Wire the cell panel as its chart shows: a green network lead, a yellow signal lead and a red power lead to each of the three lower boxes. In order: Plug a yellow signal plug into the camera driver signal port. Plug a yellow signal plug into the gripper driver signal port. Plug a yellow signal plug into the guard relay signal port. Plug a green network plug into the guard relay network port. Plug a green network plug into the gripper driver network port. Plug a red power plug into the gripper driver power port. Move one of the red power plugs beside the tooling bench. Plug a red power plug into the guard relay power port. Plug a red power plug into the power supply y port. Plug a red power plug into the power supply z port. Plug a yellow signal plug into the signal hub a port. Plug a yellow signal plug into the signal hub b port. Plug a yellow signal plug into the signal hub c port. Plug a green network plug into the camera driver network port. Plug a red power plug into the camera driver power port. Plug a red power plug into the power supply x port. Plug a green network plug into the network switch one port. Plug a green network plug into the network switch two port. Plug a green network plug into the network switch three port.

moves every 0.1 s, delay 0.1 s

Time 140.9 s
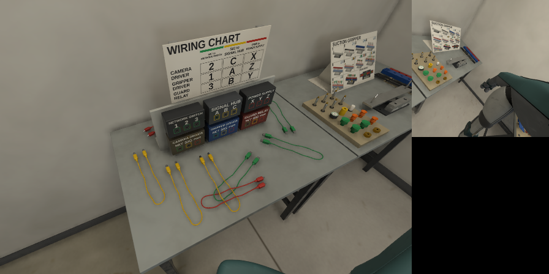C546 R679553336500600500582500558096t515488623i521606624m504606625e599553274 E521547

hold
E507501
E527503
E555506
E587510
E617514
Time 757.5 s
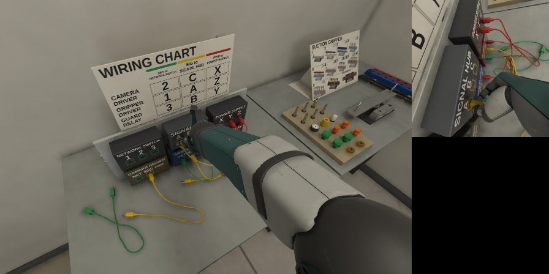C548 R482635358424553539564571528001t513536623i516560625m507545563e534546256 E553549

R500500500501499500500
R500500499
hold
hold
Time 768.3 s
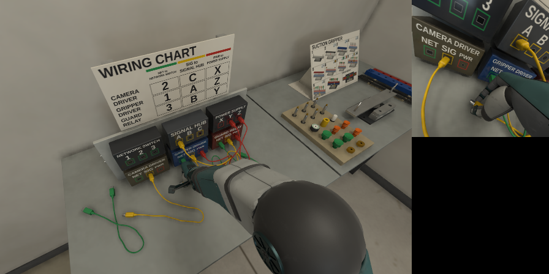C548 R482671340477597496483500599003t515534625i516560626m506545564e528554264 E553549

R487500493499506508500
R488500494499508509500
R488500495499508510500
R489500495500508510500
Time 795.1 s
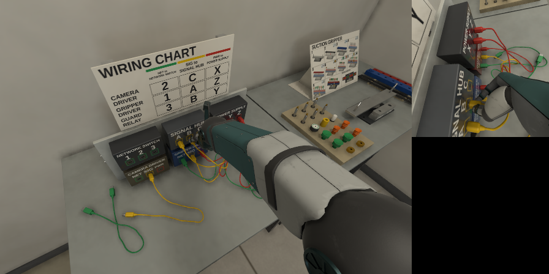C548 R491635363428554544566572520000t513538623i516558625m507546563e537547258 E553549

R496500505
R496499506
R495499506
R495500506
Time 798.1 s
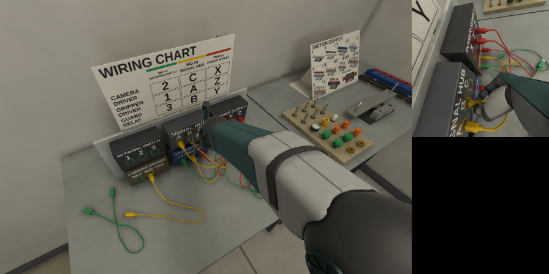C548 R492635362427556540567570524000t516536624i516557625m507546563e537546257 E553549

R500500500500500500500t505527488i505472486
Rt502510497i502490496
Rt500499500i500501500
Rt500497500i499503500
Rt500495500i499504500
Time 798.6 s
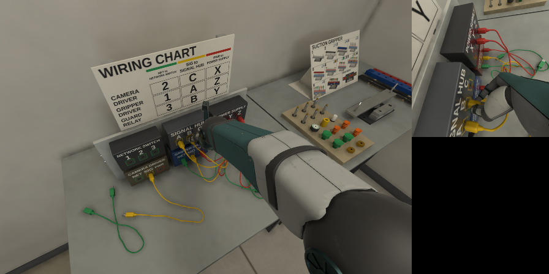C548 R492635362427556540567570524002t516535624i517558625m507546563e537546257 E553549

Rt500490500i499510500m500498504
Rt499491500m500497505
Rt499495500i499505500m500499505
Rm499500506
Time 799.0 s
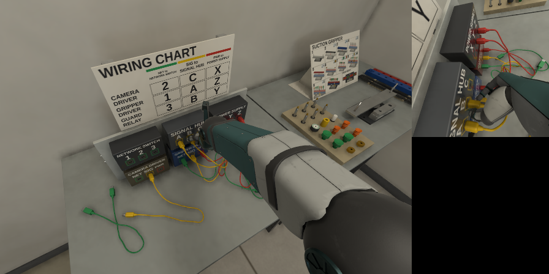C548 R492636362427556540567570524014t516526624i515567626m507543566e537547257 E553549

Rm499500506
R501499500m500500502
R505496497m500500502
R510493493m500500502
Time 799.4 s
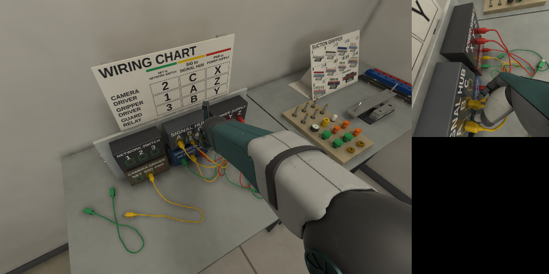C548 R492635362427556540567570524016t515525624i515569625m506543572e537546257 E553549

R517488488500501499500
R521484484501500499500
R518478481501496497500m500501501
R513473480502492495500
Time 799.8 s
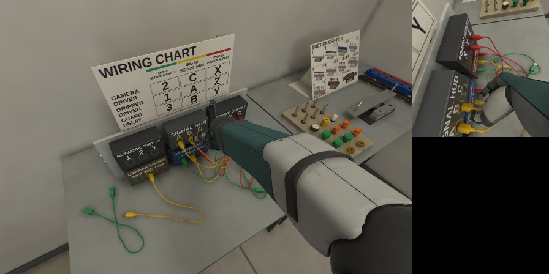C548 R498631358428556541568569524016t515525624i515569625m506543574e541542251 E553549

R505473483503488494500
R499477486504486493500
R494483486504485493500
R492489483505485493500
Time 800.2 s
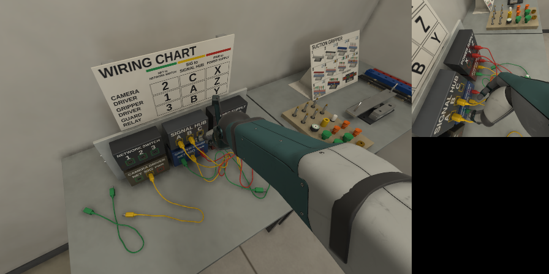C548 R501621350428561533569562538017t515525624i515569625m506544574e544538242 E553549

R488497478506484494500
R483503473506484495500
R477509470506484496500
R474512469507484496500
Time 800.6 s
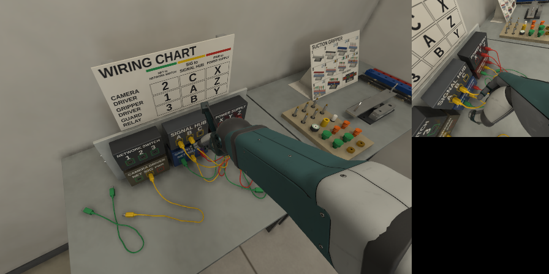C548 R496619341427565522564552558017t515525624i515569625m506544574e546536235 E553549

R473514469507484497500
R472513470507485497500
R469513472507485498500
R466514475507484498500
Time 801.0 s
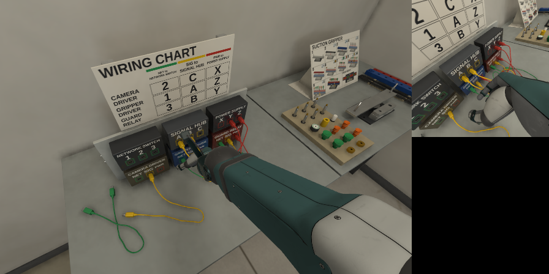C548 R486624328427567512551542575017t515525624i515569625m506544574e546535230 E553549

R465518478508484498500
R464523480508485498500
R465528481508486499500
R466530481508487500500
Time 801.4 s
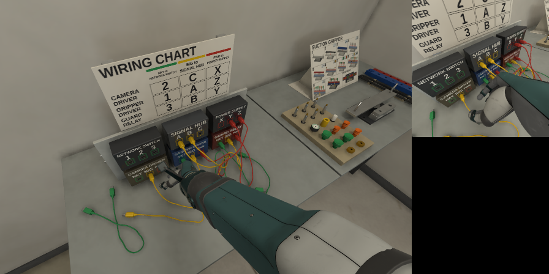C548 R472632319428569504534531589017t515525624i515569625m506544574e542535231 E553549

R468532481508487500500
R469532482508487499500
R469532482508487499500
R468532484508487499500
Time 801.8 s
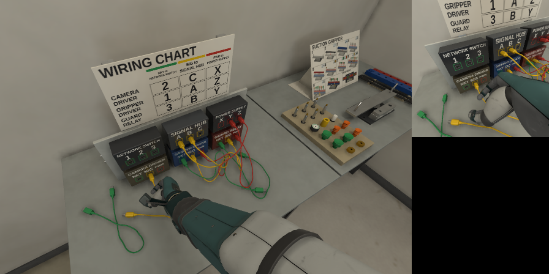C548 R459645311428570498516519597017t515525624i515569625m506544574e533539239 E553549

R466531491509487498500
R465529499509488497500
R471528504507492499500
R480527504506495501500
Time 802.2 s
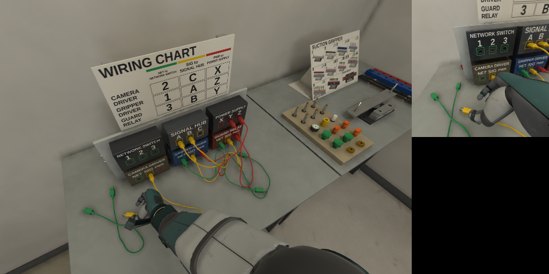C548 R446658307432573494498507600017t515525624i515569625m506544574e520547247 E553549

R489522503504498502500
R494516502503499502500
R498508501
hold
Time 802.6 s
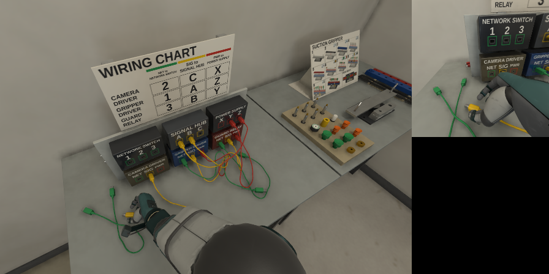C548 R440667309431572495493500600017t515525624i515569625m506544574e512555253 E553549

hold
R500500500
R499502501500501501500
R498504501
R498505500500501502500
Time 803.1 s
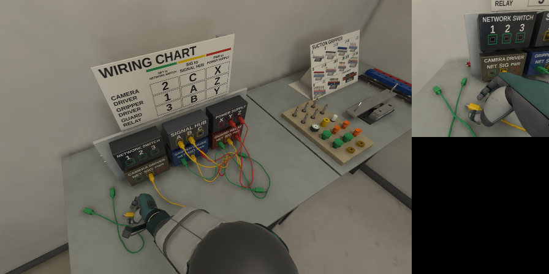C548 R440668309430572496493500600017t515525624i515569625m506544574e511556254 E553549

R498505499500501503500
R498504500500501503500
R498504500499501502500
R498505500499501502500
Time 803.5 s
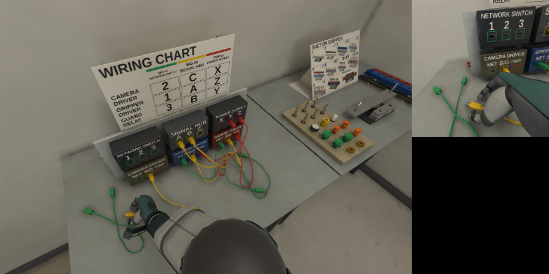C548 R439670309428569496495500600017t515525624i515569625m506544574e510558255 E553549

R499505500
R500504500
R500503500
R500503500
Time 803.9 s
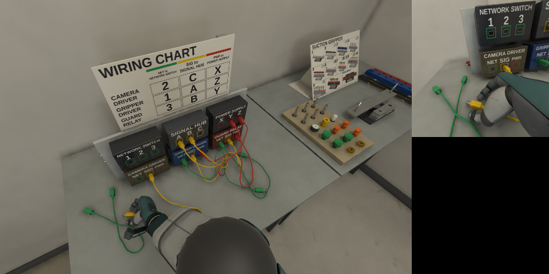C548 R438672309427568496495501600017t515525624i515569625m506544574e508559256 E553549

hold
R500500500
R500500500500500500500
hold
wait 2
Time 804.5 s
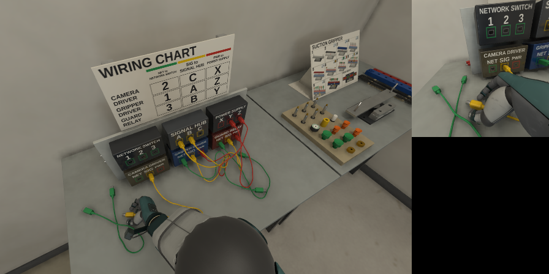C548 R438672309427568497495500600016t515525624i515568625m506544574e508560256 E553549

hold
R502500500
R503499499t500504500i500495500
R503499499500501501500
R501500500i500494500
R500500500500500500500t500503500i501494500
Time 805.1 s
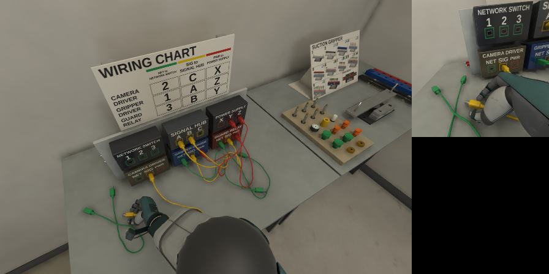C548 R439672309426567497496500600011t515528624i515564626m506544574e509559256 E553549

R500500500t500503500i501494500
Ri501494500
Rt499503501i500494500
Rt500506498i501492497m500500499
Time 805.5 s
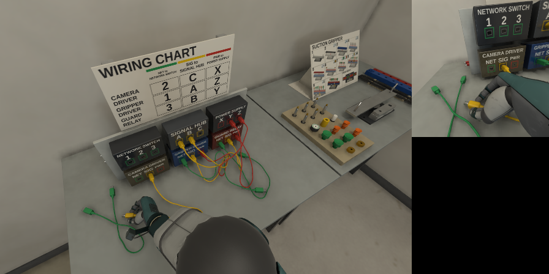C548 R439672309426567497496500600006t516530624i516559626m506544574e508559256 E553549

Rt502521492i504479490m500500497
Rt504534484i507468481
Rt505537482i507466479m500500497
R500499500i506465479m500500497
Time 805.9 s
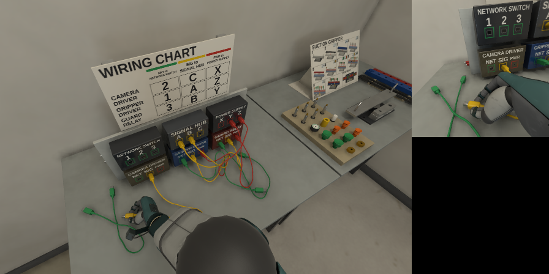C548 R439672309426567497496500600003t515532624i517556625m506544572e509559256 E553549

R501494500t506536482m500500497
R503488499m500500497
R508481498499501500500m500500497
R515477497498502500500
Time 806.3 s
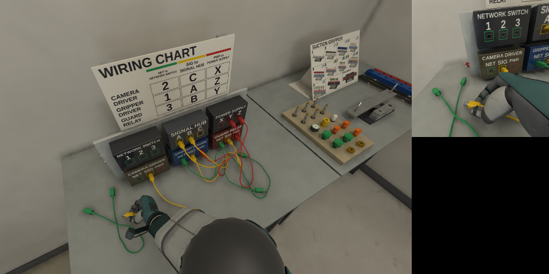C548 R440669309426567497496500600003t515533623i516556625m506544568e510558255 E553549

R523476496497504500500m500500497
R529477495496506501500
R534479494495507501500m500500497
R535480494494508500500
